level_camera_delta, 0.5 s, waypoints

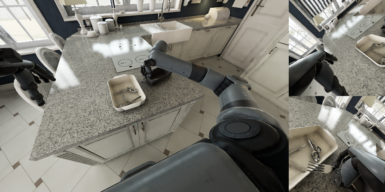R 16 426 543, 7 99 -13, -59 15 79, 0, tips 17 37 107, 24 52 109, 6 44 65, -13 42 58. L -344 237 234, 0 100 0, 38 0 -92, 96, tips 17 13 122, 29 -106 123, 6 -107 125, -18 -107 121. Camera 556, 0 76 65, 100 0 0

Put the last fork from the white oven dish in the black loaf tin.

R556502570512566502500t501503498i500497499m500500500r500500500 L500500500
